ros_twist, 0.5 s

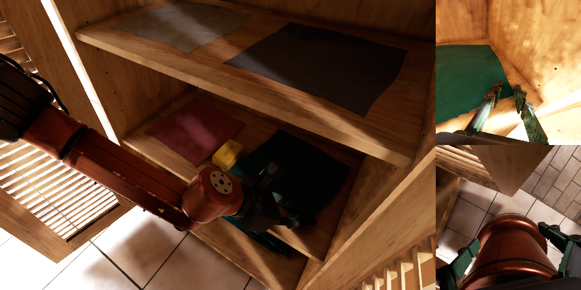R 267 -54 20, 0 0 -100, 0 -100 0, 138. L 576 305 26, 81 2 -59, 2 -100 0, 32. Camera 346 69 550, 10 68 -73, 99 -17 -2

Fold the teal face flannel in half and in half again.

right_twist: {linear: {x: 0.000, y: 0.000, z: 0.000}, angular: {x: 0.00, y: 0.00, z: 0.00}}
right_gripper: {position: 0.138}
left_twist: {linear: {x: -0.003, y: 0.000, z: -0.008}, angular: {x: 0.00, y: 0.00, z: 0.00}}
left_gripper: {position: 0.032}
